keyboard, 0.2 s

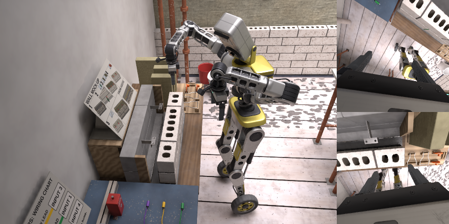R -55 1086 1536, 0 100 0, -3 0 100, 80. L 154 911 1025, 0 100 0, -18 0 98, 110. Base. Camera 1470, -5 66 75, 100 8 0

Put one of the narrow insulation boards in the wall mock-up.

B 28 -2 -5.9
